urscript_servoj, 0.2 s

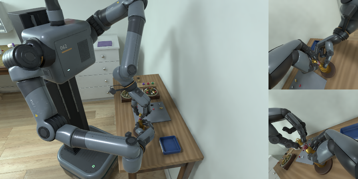R joints 22 17 -12 75 99 -83 -4, 501 -26 838, -66 70 -26, 73 69 0, 16, tips 17 29 123, 25 61 124, 6 62 125, -13 40 63. L joints 120 31 -120 106 -112 48 -69, 492 -22 897, 0 0 -100, -100 3 0, 12, tips 17 -32 124, 25 -60 125, 6 -61 125, -13 -40 66. Torso joints 643. Base. Camera 709 -512 1441, -37 72 -59, 89 45 0
servoj([0.3896, 0.3028, -0.2138, 1.3096, 1.7339, -1.4460, -0.0760]) # right
rq_move(213) # right
set_thumb([0.017, 0.029, 0.123]) # right
set_index([0.025, 0.061, 0.124]) # right
set_middle([0.006, 0.062, 0.125]) # right
set_ring([-0.013, 0.040, 0.063]) # right
servoj([2.0866, 0.5358, -2.0953, 1.8487, -1.9631, 0.8387, -1.2053]) # left
rq_move(223) # left
set_thumb([0.017, -0.032, 0.124]) # left
set_index([0.025, -0.060, 0.125]) # left
set_middle([0.006, -0.061, 0.125]) # left
set_ring([-0.013, -0.040, 0.066]) # left
set_torso([0.643])
set_base([0.000, 0.000, 0.0000])

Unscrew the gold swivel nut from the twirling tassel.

rq_move(252) # right
set_thumb([0.021, 0.061, 0.110]) # right
set_index([0.024, 0.047, 0.119]) # right
set_middle([0.006, 0.045, 0.117]) # right
set_ring([-0.013, 0.040, 0.060]) # right
servoj([2.0866, 0.5353, -2.0951, 1.8479, -1.9627, 0.8382, -1.2066]) # left
rq_move(247) # left
set_thumb([0.017, -0.037, 0.124]) # left
set_index([0.024, -0.054, 0.125]) # left
set_middle([0.006, -0.056, 0.125]) # left
set_ring([-0.014, -0.041, 0.066]) # left
